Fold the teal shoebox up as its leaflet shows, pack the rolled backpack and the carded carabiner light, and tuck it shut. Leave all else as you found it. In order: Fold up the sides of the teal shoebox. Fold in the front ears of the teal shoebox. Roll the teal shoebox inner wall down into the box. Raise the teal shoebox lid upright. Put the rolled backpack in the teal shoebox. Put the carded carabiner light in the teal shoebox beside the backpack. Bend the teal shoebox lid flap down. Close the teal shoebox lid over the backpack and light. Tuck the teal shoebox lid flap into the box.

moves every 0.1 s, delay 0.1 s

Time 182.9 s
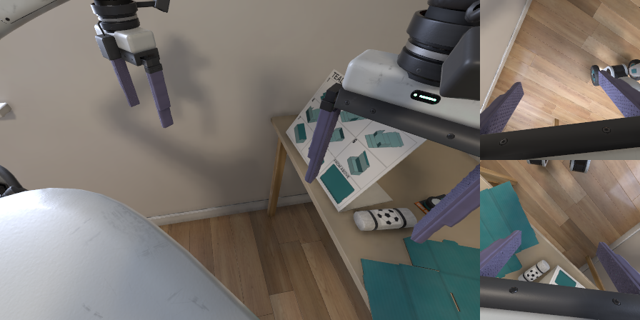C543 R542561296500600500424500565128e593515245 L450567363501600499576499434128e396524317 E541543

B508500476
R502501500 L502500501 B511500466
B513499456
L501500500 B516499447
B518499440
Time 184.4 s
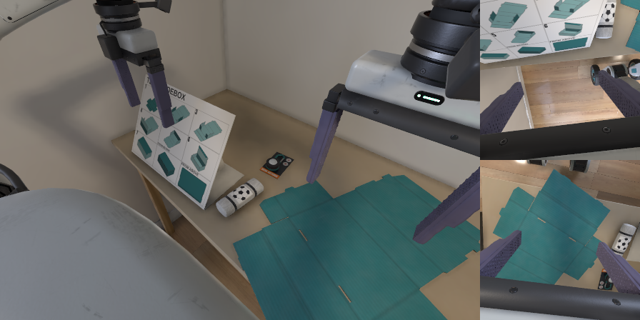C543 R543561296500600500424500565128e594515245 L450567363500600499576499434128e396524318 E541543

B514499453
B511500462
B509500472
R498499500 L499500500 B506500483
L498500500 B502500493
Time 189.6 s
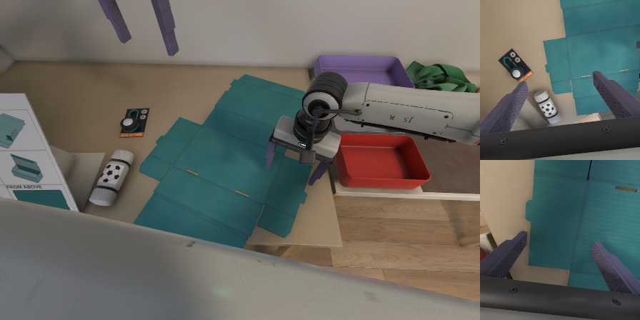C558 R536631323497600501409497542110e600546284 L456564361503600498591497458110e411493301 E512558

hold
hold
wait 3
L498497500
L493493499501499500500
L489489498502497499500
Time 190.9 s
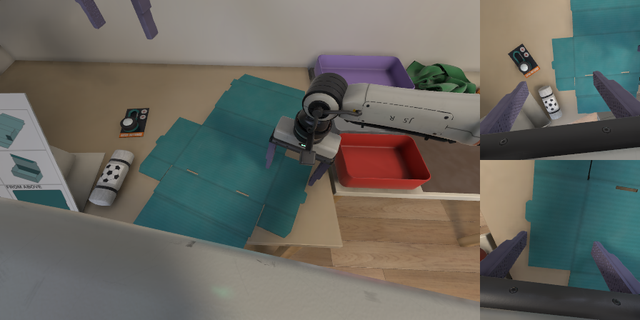C558 R536631323497600501409497542110e600546284 L447554359505600504594497466110e403489292 E512558

L475476484504493496500e476496470
R500500500 L477477481503493495500e476499469
L478480479503494494500e475503468
L481483478503495493500e475507468
L485486477503495492500e476511469
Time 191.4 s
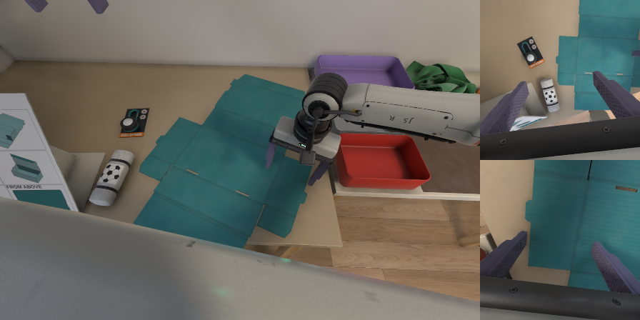C558 R536631323497600501409497542110e600546284 L433541349514598513597490477110e389488275 E512558

L490488476502496491500e477515472
L494491476502498491500e479518475
L498494477502499491500e481521478
L502495478502500491500e484522482
L506496480501502491500e486522485
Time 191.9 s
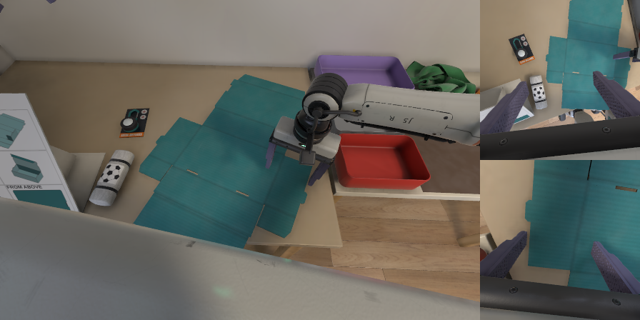C558 R536631323497600501409497542110e600546284 L428535336530593520595474482110e376498259 E512558

L509497481501503492500e489521490
L510498483501503493500e491521494
L510499485501504494500e492520496
L510499487501504495500e494516498
L510499489501503496500e496513499
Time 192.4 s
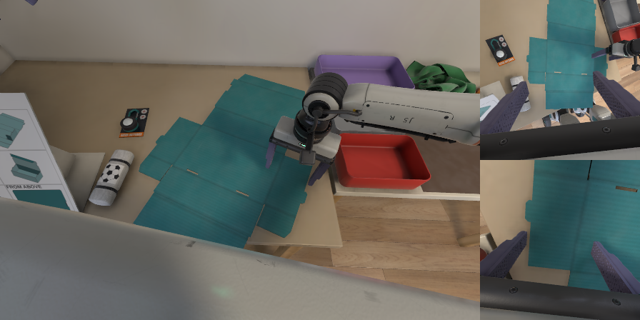C558 R536631323497600501409497542110e600546284 L433534326544587522589461476110e370510254 E512558

L509499491501503497500e497511500
L507499493501503497500e498509501
L504499496e499505501
L502500498500501499500e500502501
hold
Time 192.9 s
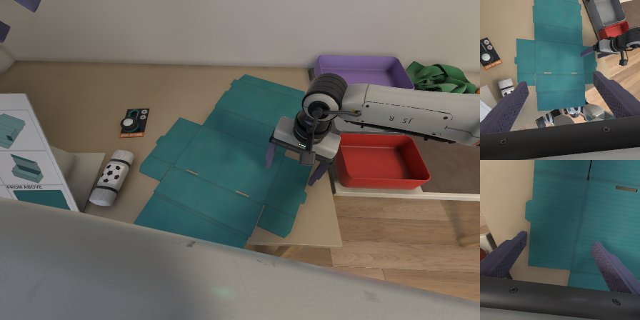C558 R536632323497600501409497542110e600546284 L437533322550584521585456471110e368516254 E512558

hold
hold
hold
L499501501
L498503504499499499500
L496506506499498498500
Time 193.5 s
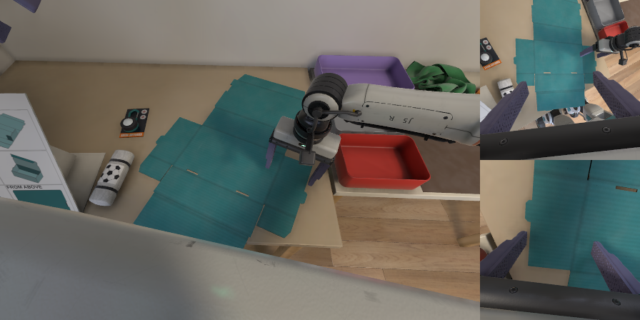C558 R536631323497600501409497542110e600546284 L437534322551583521585456470110e368517254 E512558

L495509508498498497500e498513504
L495512511497498496500e499511505
L496515513497498496500e499515508
L497518515497498496500e500519512
L498522516496499496500e501520514
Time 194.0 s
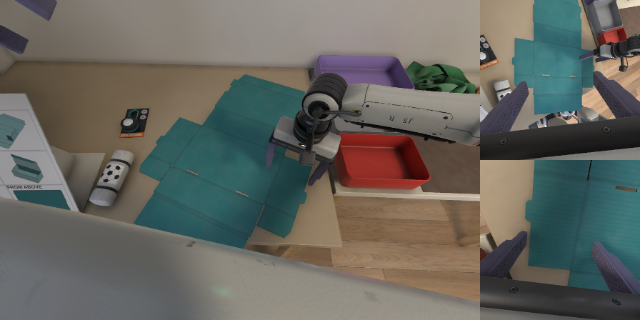C558 R536632323497600501409497542110e600546284 L435540328556581519582448476110e367524257 E512558

L501526517495499497500e503521516
Re500499501 L505529518495500498500e504521519
L510532518495501498500e506521522
L514532518495502500500e509519526
L517534518494503502500e512516529
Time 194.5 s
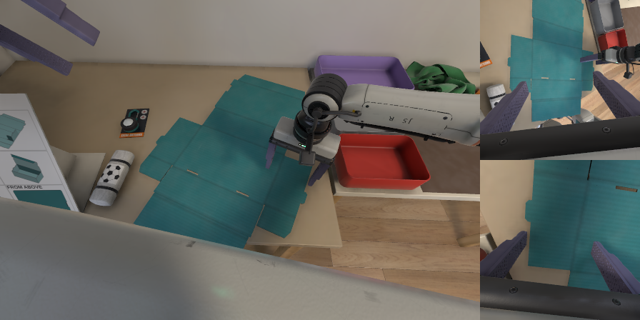C558 R536632323497600501409497542110e600546284 L438556338561579511579442481110e369535267 E512558

L521534517495504503500e514510530
L524534515496505505500e516507530
L524533514497506507500e518506530
L523532512498506509500e519501529
L522529511499507511500e521498529
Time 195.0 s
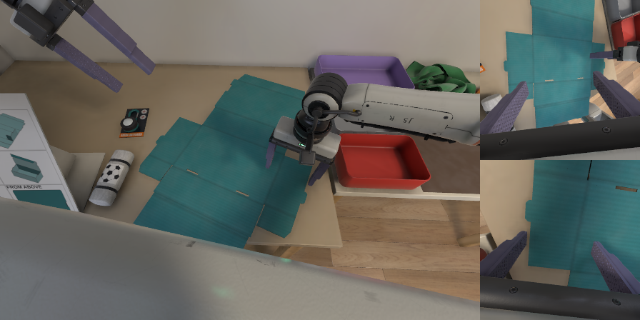C558 R536631323497600501409497542110e600546284 L450575346553585497582448478110e378541285 E512558

L519526511500507512500e522494528
L515523511500506513500e522489526
L511519512502506513500e521486523
Re500496501 L507516512503506513500e521487518
L504513511503505513500e519486517
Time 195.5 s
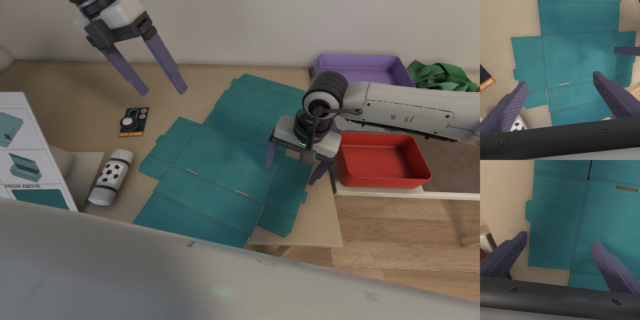C558 R536631323497600501409497542110e600546284 L459587353530595492589469466110e390536300 E512558

Re500498500 L501509511503504513500e518486514
Re500500500 L498507511504503512500e515487511
L497504510504503510500e511488507
L497502509503502508500e509489505
L497501507502501506500e509491505
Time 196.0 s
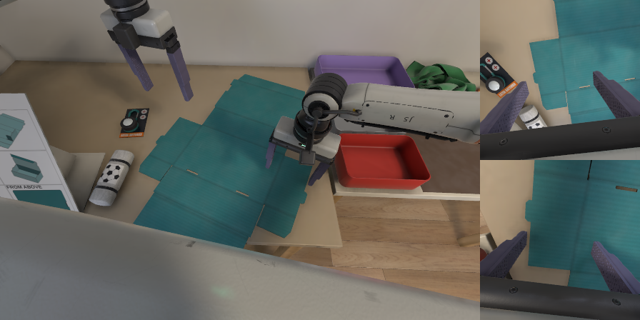C558 R536631323497600501409497542110e600545285 L458592359508600496591491459110e400530307 E512558

L498500504502501504500
L499500502501501502500
hold
hold
hold
hold
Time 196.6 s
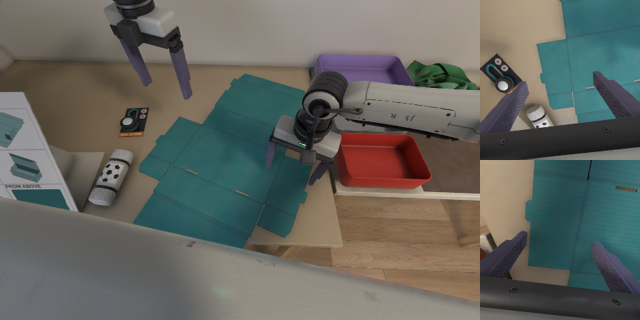C558 R536631323497600501409497542110e600545285 L458591360503600498590497457110e402527309 E512558

L499505499
L499511499
L498519500
L497525501
L497529501
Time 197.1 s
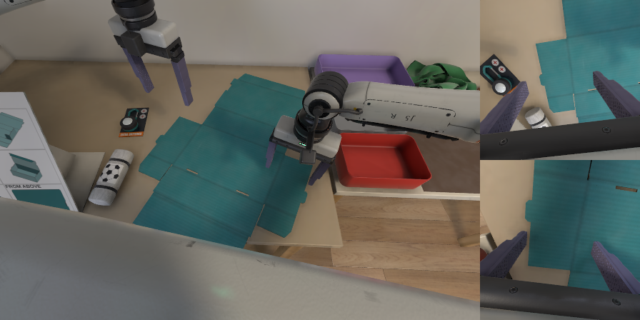C558 R536631323497600501409497542110e600545285 L457598360503600498590496457110e402529309 E512558

L499530500
L500530500
L501529501501500500500e502509501
L501530502e504509502
L500530502e503511501
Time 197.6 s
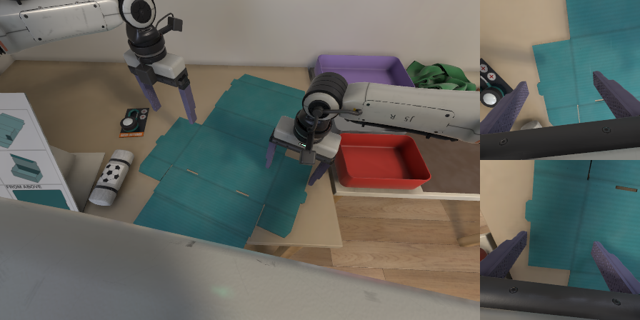C558 R536631323497600501409497542110e600545285 L457615361503600498590497458110e402536309 E512558

L499530501e503512501
L499527501
L499521500
L500514499
L500506500
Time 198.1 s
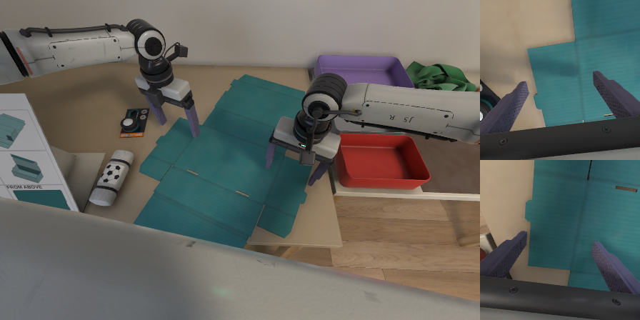C558 R536632323497600501409497542110e600545285 L456629361503600498590497458110e404542309 E512558

L500502500
hold
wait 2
R500501500 L501501500
R500502499 L501502499
R501503499 L501503499
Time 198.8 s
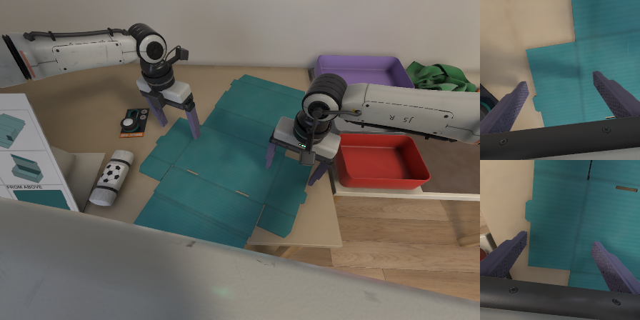C558 R536632323497600501409497542110e600545285 L457631361503600499590497458110e404543309 E512558

R502503499 L501503499
R501503499 L501503499
R501502499 L501503499
R500502500 L501502500
L500501500
